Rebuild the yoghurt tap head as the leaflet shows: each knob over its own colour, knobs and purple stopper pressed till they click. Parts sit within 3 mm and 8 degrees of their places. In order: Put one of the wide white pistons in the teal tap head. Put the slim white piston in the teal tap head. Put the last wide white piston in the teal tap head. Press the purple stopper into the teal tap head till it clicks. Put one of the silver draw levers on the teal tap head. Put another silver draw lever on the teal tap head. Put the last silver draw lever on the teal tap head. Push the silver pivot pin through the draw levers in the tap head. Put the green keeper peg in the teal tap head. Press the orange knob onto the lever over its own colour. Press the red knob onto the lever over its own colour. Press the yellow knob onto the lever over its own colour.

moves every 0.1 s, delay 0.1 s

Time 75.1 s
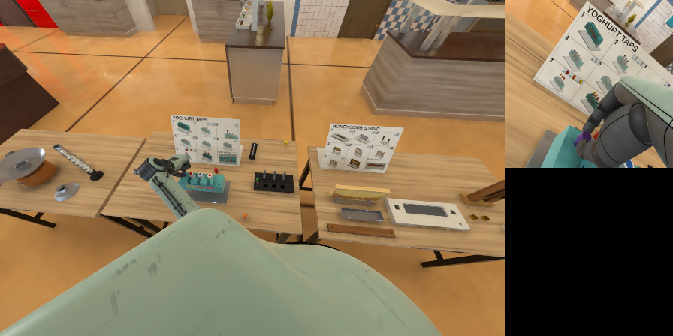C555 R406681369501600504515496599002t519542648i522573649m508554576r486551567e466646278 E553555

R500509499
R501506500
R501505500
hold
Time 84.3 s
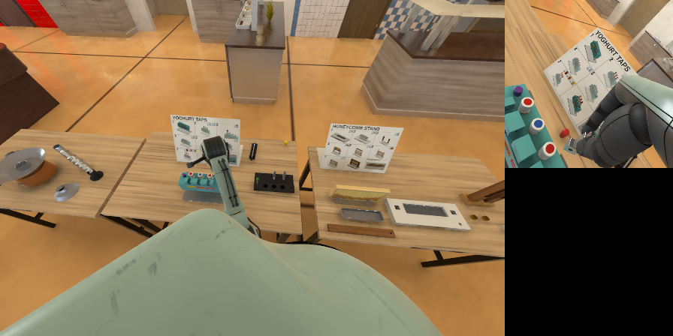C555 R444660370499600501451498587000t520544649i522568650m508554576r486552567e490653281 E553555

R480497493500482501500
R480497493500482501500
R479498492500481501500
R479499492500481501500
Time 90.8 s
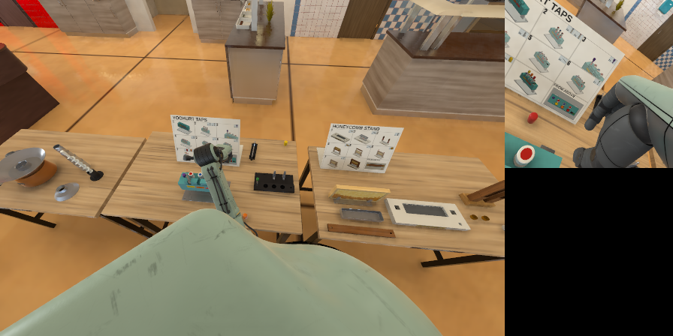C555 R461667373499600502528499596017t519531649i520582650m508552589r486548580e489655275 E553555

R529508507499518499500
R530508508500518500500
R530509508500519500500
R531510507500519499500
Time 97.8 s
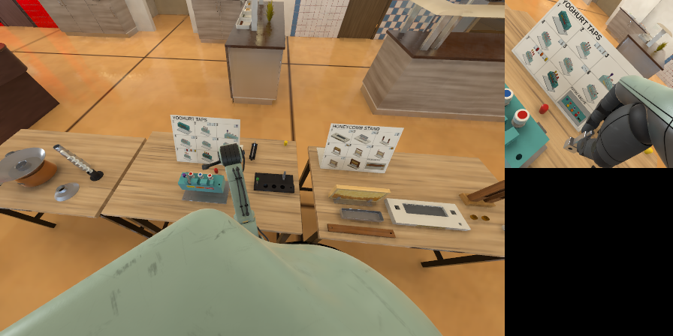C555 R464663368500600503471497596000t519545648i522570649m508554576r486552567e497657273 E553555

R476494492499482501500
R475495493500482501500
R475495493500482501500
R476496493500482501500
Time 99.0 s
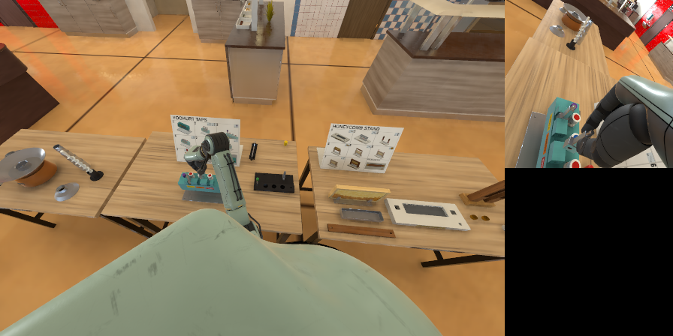C555 R434660359498600501409497540000t520545648i522570649m508554576r486552567e490651284 E553555

R487508496500482501500
R490511497500486501500
R494511498500490501500
R498507499
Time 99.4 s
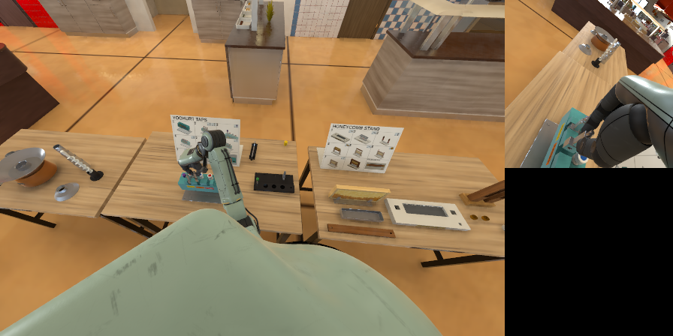C555 R428665358496600501402496517000t520545648i522570649m508554576r486552567e488649287 E553555

R500502500500499500500
hold
hold
R501500499500502500500
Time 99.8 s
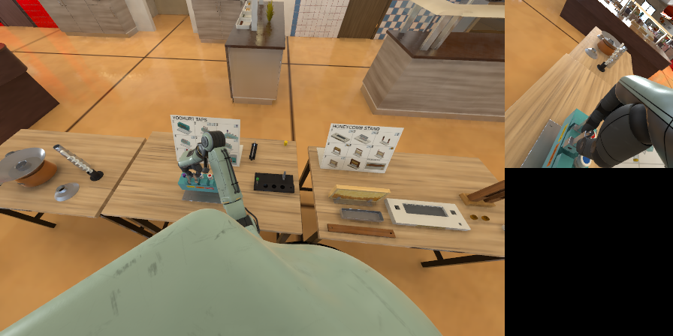C555 R428666358496600500401496514000t520545648i522570649m508554576r486552567e488649287 E553555

R502502499501503500500
R502503499501503500500
R502504500501502500500
R501505500
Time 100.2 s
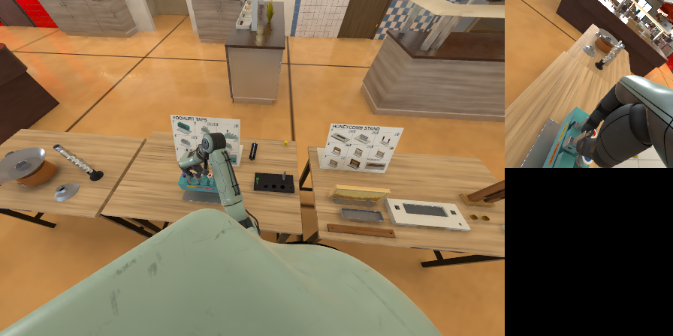C555 R428667357496600501402496518000t520545648i522570649m508554576r486552567e489651285 E553555

R500506500
R500504500
hold
hold
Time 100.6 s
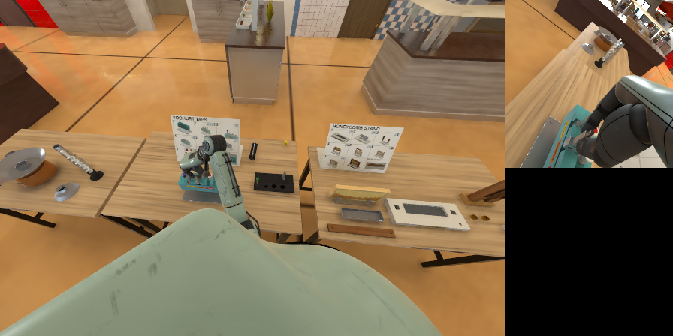C555 R429669357496600502402496518000t520545648i522570649m508554576r486552567e489651284 E553555

R500507499500501500500
R500514500
R500511504
R501503508
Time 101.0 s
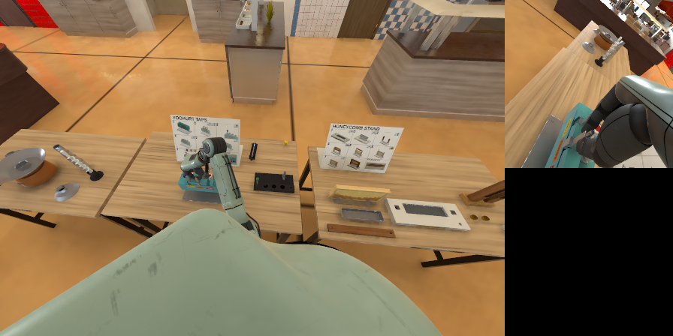C555 R429673358497600502402496519000t520545648i522570649m508554576r486552567e490652283 E553555

R501499506
hold
hold
hold
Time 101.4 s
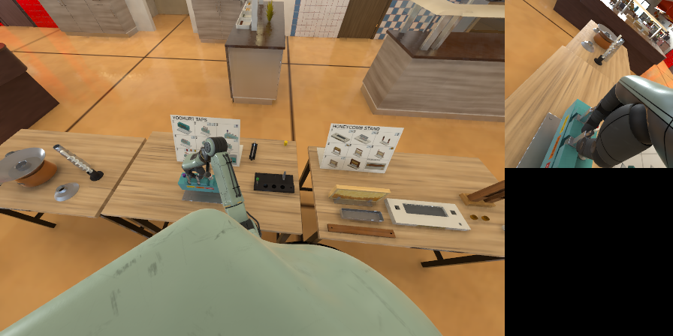C555 R429673360496600502402496519000t520545648i522570649m508554576r486552567e490651284 E553555

hold
R500501500t502513496i501488496
Rt501504499i501496499
Rt500499500i501500500
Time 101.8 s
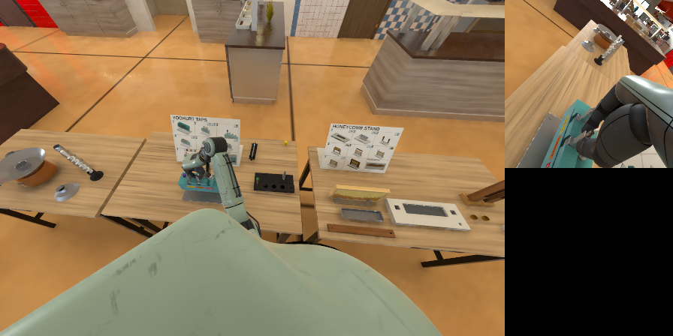C555 R429673360496600502402496519000t520544648i522570650m508554576r486552567e490651284 E553555

R500498500500501499500i500501500
R500490500t500499500
R501481500500502500500i499501500
R504476501500508500500t500498500i500503500
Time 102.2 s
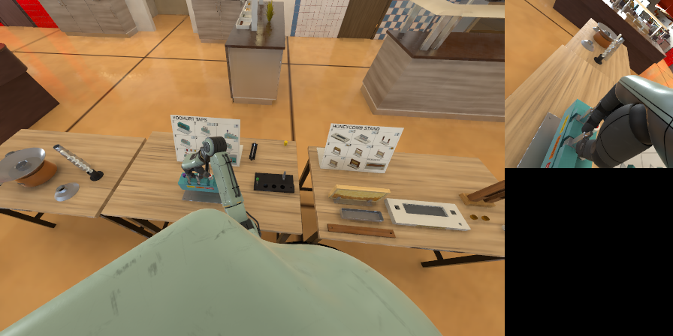C555 R429670360497600502402497521001t520542648i522572650m508554576r486552567e489650285 E553555

R508476502500514500500t500492500i499507500m500500502r500499503
R512482503500517500500t500490500i499509500m500497505r500499506
R514489504500518500500t500491500m500499508r500499506
R516493504499518500500i499503500m500500505r500499507
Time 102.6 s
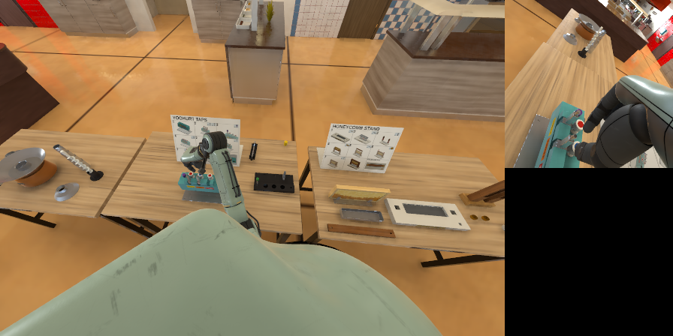C555 R433661361497600503409497541012t520535648i521579650m508552580r486551571e490652283 E553555

R517495505499518499500m500500503r500499506
R518497505500519499500m500500503r500498505
R519498505500519500500r500499503
R521499505500518500500m500500503
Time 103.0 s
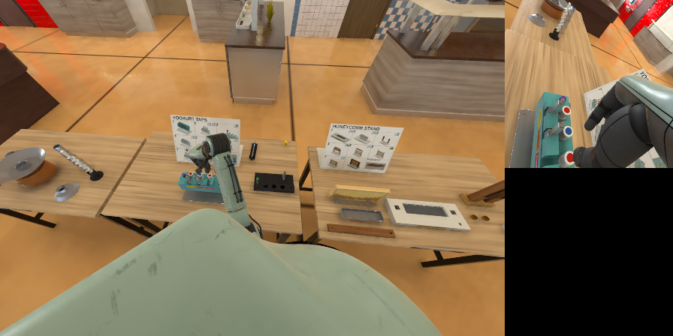C555 R441660363498600502425497566016t520531648i520581650m508552585r487549579e492654280 E553555

R523501505500518499500m500500503
R523502506500518499500
R523503506500518499500m500501502
R524504506500518499500m500501502
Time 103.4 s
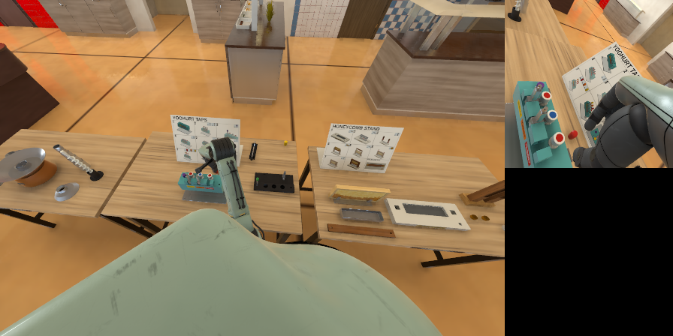C555 R451660366499600502446497584016t520531648i520581650m508552588r486549579e494655276 E553555

R525504506500518499500
R527504507500518499500
R527505507500519500500
R527506507500519500500
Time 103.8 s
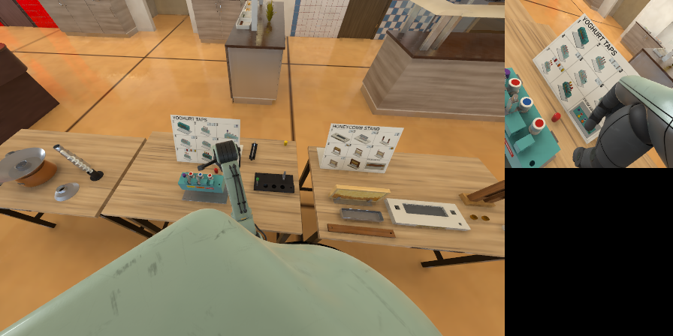C555 R463662369500600502472498596017t520531648i520581650m508553590r486549579e496657274 E553555

R528506507500518499500
R529507507500518499500
R529508506500518499500
R529508506500518499500
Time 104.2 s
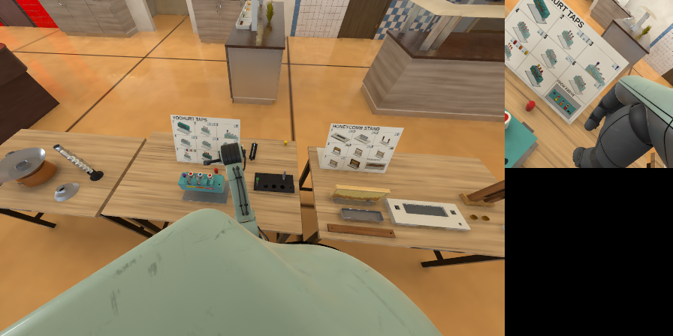C555 R475665372500600502501498600017t520531648i520581650m508553590r486549579e498657272 E553555

R529508507500519500500
R529509507500519500500
R529510507500518499500
R530510507500518499500
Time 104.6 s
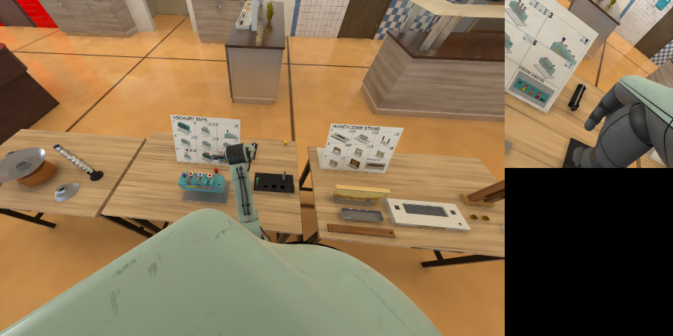C555 R488669375500600501529499596017t520531648i520581650m508553590r486549579e500657273 E553555

R530510507500518500500
R530510507500518500500
R530511507500519499500
R529511507500519499500
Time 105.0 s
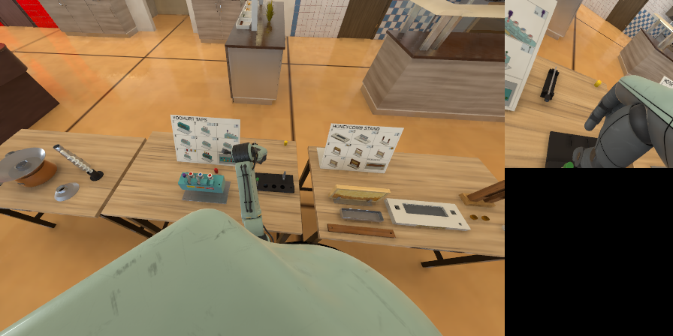C555 R502673378500600501555499584017t520531648i520581650m508553590r486549579e501656275 E553555

R529512507500518499500
R529512506500518500500
R529512506500518500500
R528512506500518499500
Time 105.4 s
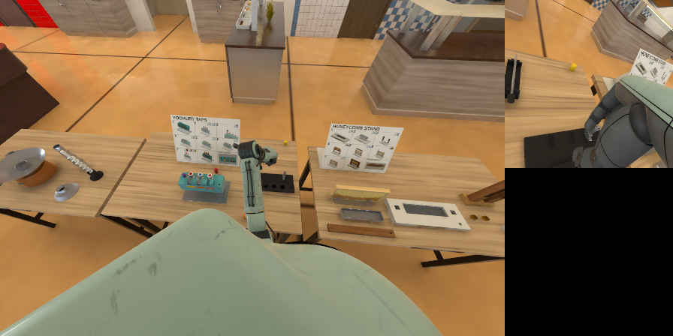C555 R515679381500600501576500565017t520531648i520581650m508553590r486549579e503655280 E553555

R527513506500519499500
R526513506500519500500
R526514506500518500500
R525514505500518500500
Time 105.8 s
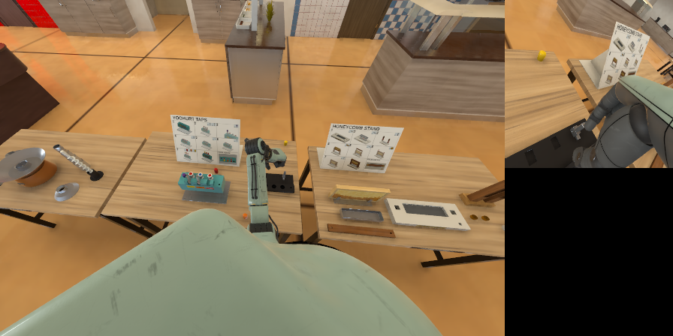C555 R527685384500600500592500540017t520531648i520581650m508553590r486549579e505652286 E553555

R524515505500518500500
R523515505500518499500
R522516504500518499500
R521517504500518500500
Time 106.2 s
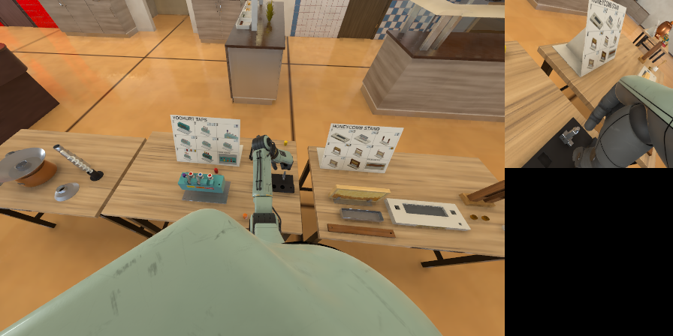C555 R538692386500600500599500513017t520531648i520581650m508553590r486549579e508647294 E553555

R518517504501517500500
R513516502501513500500
R507515501500509500500
R502509500
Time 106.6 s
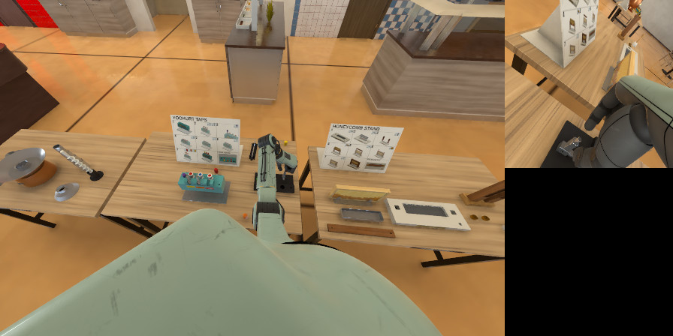C555 R545700387499600500599501489017t520531648i520581650m508553590r486549579e510642301 E553555

hold
hold
R500499500
hold
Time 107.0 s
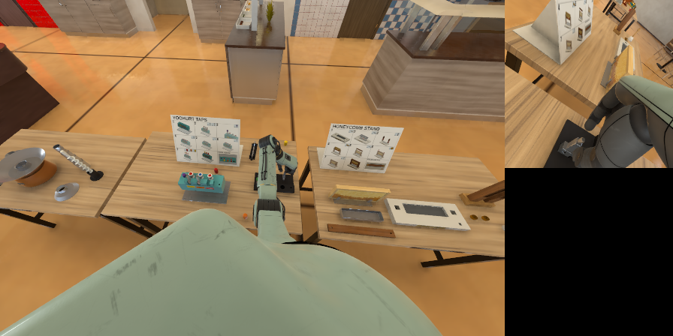C555 R545701388499600500599501487017t520531648i520581650m508553590r486549579e510642301 E553555

hold
R500509500500501499500t500503500i500498500
R500517500t500504500i500496500
R500515500
R500509500t499504500i500496500
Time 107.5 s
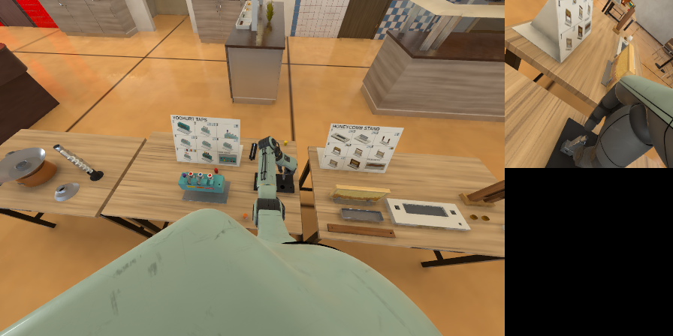C555 R545706388500600500599500487013t520534648i521579650m508553590r486549579e510641302 E553555

R500504500i500496500
Rt500503500i501496500
Rt500503500i500496500
Rt500504500i500496500
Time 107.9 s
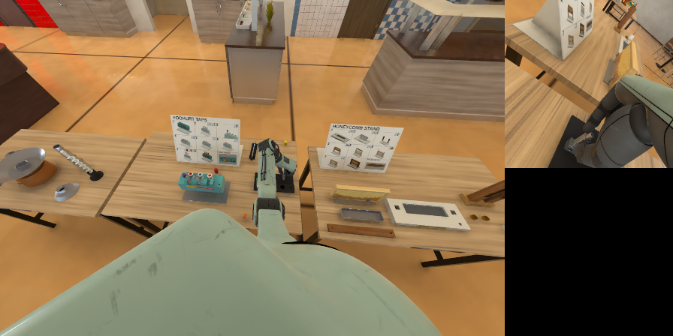C555 R545707388500600500599500487007t519538648i521574650m508553590r486549579e510641302 E553555

Rt500504500i500496500
Rt500504500i501496500
Rt500504500i501496500
Rt500501500i500499500
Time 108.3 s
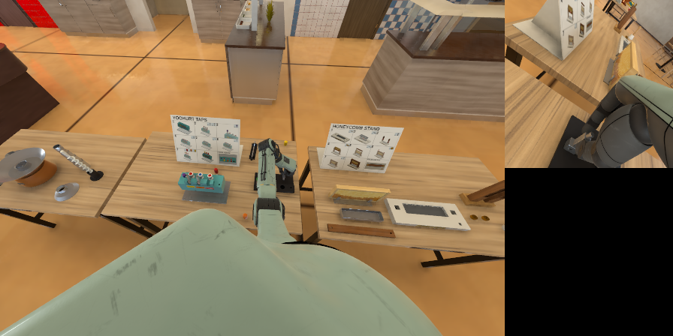C555 R545707388500600500599500487001t519541649i522570650m508553590r486549579e510641302 E553555

Rt501507498i501493498m500500498r500500499
R500499499t501514495i502486495m500499496r500500496
R499491499500498500500t502518494i503482493
R497482500500495500500t502517494m500500496r500500496
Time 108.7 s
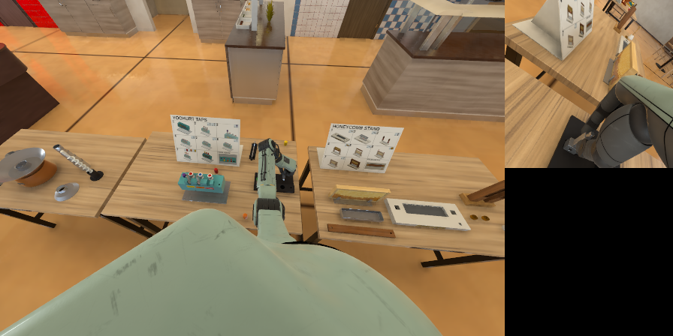C555 R545706387500600500599500488000t519543648i522569650m508552587r487549576e510642301 E553555

R494481499500490500500t502518494i503481493m500500496r500500497
R491484497500484500500m500500496r500500497
R488487497500482500500m500500496r500501497
R487488497500482500500
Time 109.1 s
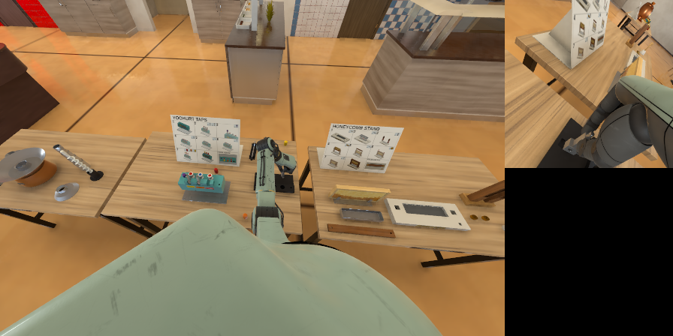C555 R541698387500600500600500509000t519543648i522568650m508552582r487549572e508647293 E553555

R487488497500482500500m500500496r500501497
R487488496500481500500
R485488496500481500500m500500497r500501497
R485487496501482500500
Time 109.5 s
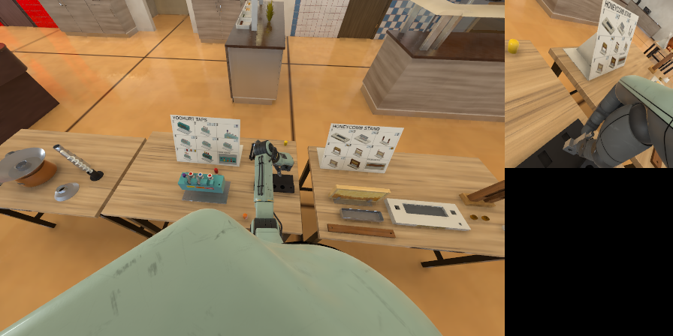C555 R535693385501600500593499538000t519543648i522568650m508552578r486550569e507652285 E553555

R484487496501482500500m500501498r500501498
R484488496500482500500
R483489495500482500500
R482488495500481500500
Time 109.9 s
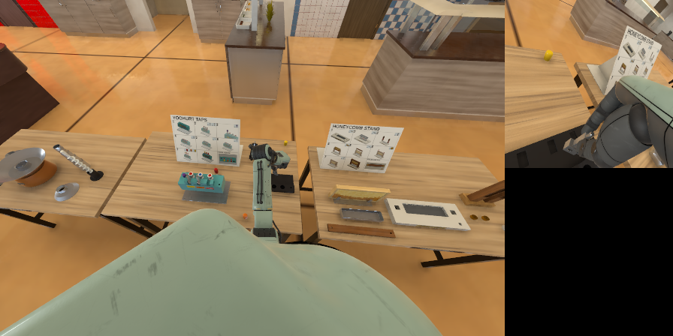C555 R528688383501600501578498562000t519543648i522568650m508553576r486551567e506656278 E553555

R482488495500481500500
R481487495500482501500
R481488494500482501500
R480488495500482500500
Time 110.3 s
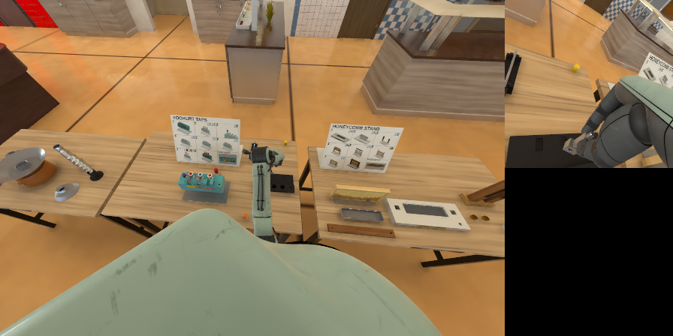C555 R519682381501600502557498582000t519543648i522568650m508553576r486551567e506657273 E553555

R479488494500482500500
R479488494500481501500
R479488494500481501500
R478488494500482501500
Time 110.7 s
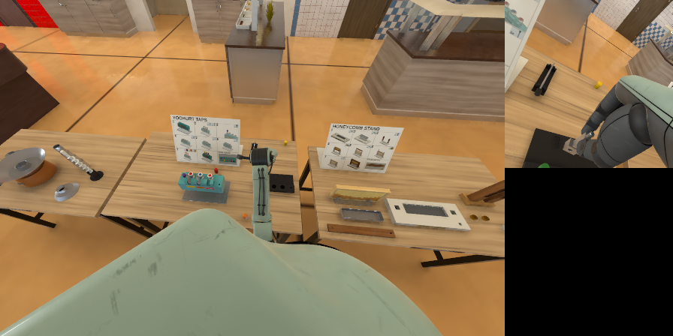C555 R510677378501600502531498595000t519543648i522568650m508553576r486551567e506658270 E553555

R477489493500482501500
R477489493500482500500
R477489493500482500500
R476489493500481501500
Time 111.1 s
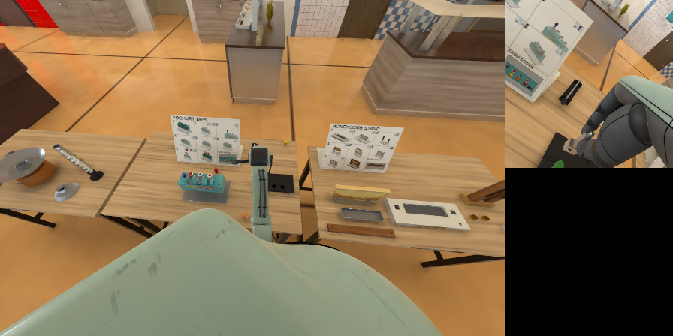C555 R499672375501600503504497600000t519543648i522568650m508553576r486551567e506659269 E553555

R475489493500481501500
R475489492500482501500
R474490492500482501500t503518494i503482493m500501500r500501500
R473490492499481501500
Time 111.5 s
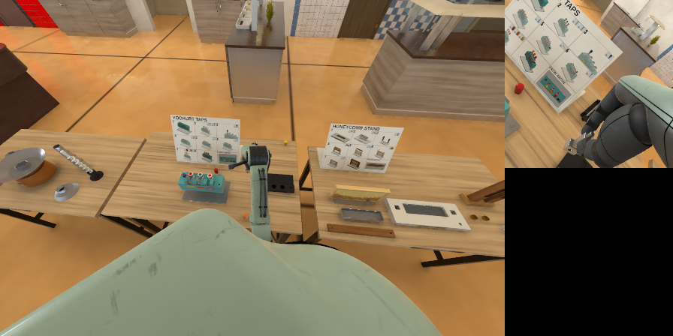C555 R488667372499600503475497597000t519543648i522568650m508554576r486551567e505658270 E553555

R473490492499482501500
R473491492500482501500
R473492492500481501500
R473492491500481500500
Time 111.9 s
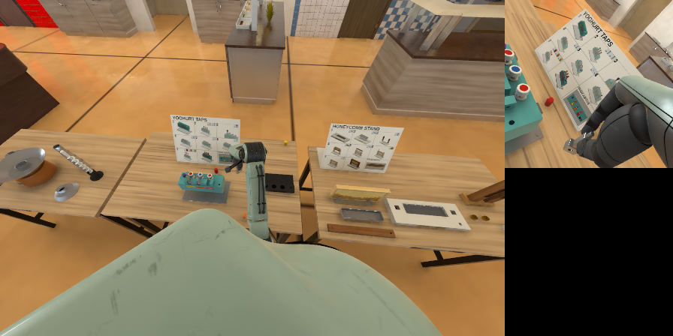C555 R475663368498600503448497585000t519543648i522568650m508554576r486552567e503657274 E553555

R472493491500482500500
R472494491499482501500
R473495491499482501500
R472496492500482501500
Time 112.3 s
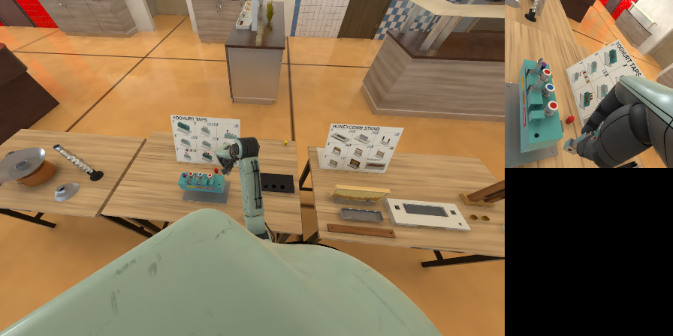C555 R463661364498600502426497567000t519543648i522568650m508554576r486552567e501655278 E553555

R472497492500482501500
R473498491500481501500
R474500491500481501500
R475502491499482501500
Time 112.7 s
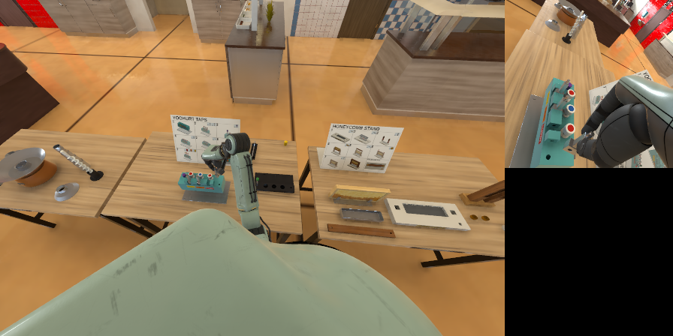C555 R450660360497600502410496543000t519543648i522568650m508554576r486552567e497653282 E553555

R477505492499482501500
R479507493500482500500
R485511494500486500500
R492512496500491501500t504518494
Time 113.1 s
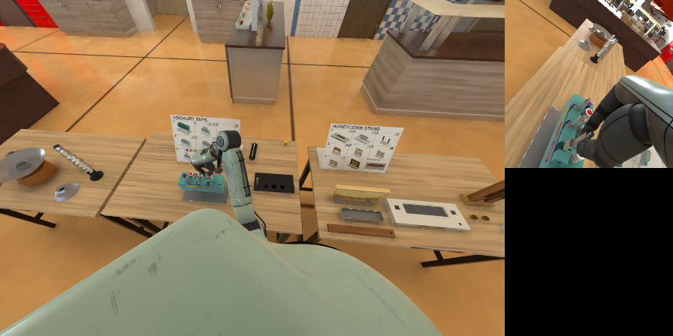C555 R441664357497600501402497518000t519543648i522568650m508554576r486552567e494651285 E553555

R497507498
hold
hold
R500504500500502500500
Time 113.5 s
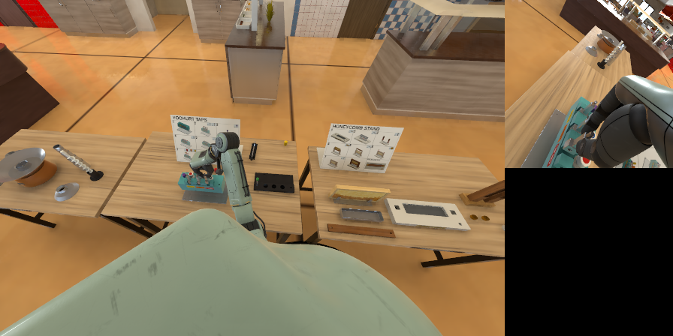C555 R440666356496600501401496515000t520543648i522568650m508554576r486552567e494652284 E553555

R500507500500503500500
R500508499
R500506499
R500504500
